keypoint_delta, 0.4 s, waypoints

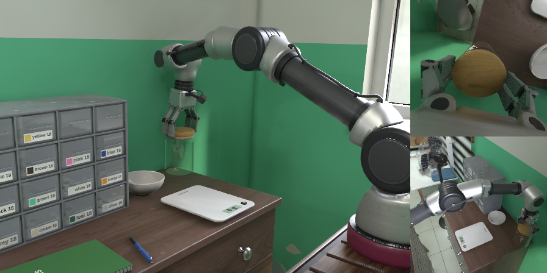R -79 312 1408, -8 99 6, -65 0 -76, 97. Camera 460, 1 23 97, 100 -2 0

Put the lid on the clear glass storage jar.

R498513499490500487511500513
